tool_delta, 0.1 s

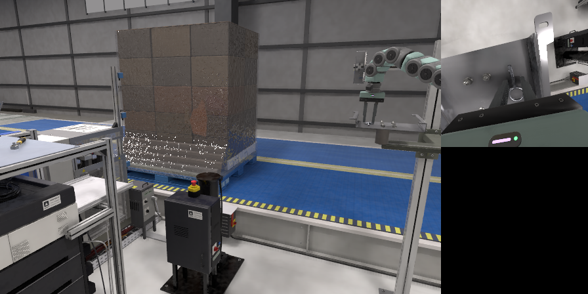R 771 234 1516, 0 100 3, -89 -2 45, 30. Base. Camera 1661, 0 24 97, 100 0 0

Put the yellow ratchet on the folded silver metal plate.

R495502467494494499510 B500500500
